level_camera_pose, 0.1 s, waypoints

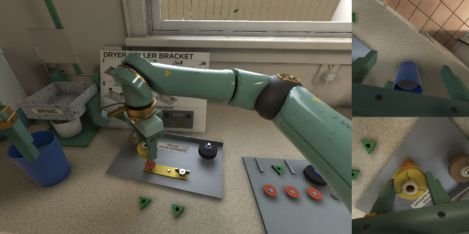R -80 336 311, 0 100 0, -63 0 78, 50. L -292 202 159, 0 100 0, -95 0 -31, 110. Base. Head -18 36. Camera 1327, 0 59 81, 100 0 0
R480584328500600500437500578050 L427550290500600500405500469110 B500500500 E500500

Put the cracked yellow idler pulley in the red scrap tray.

R480583328500600500438500578041 L427551290 E500502
